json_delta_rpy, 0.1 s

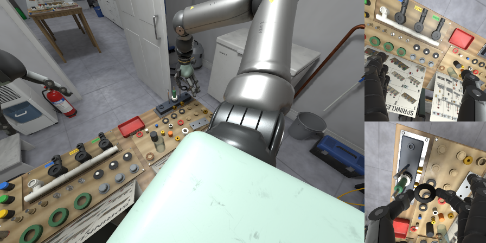R 414 -584 154, 0 0 -100, -100 0 0, 34, tips 0 -27 145, 23 78 145, 0 25 146, -23 79 145. L 556 -67 363, 0 0 -100, 0 -100 0, 126, tips 0 76 145, 23 -74 147, 0 -74 147, -23 -74 147. Camera 94 -67 620, 33 -52 -79, -84 -54 0

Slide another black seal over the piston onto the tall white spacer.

{"right": {"position": {"x": 16.4, "y": 2.0, "z": 1.9}, "grip": 0.16}}
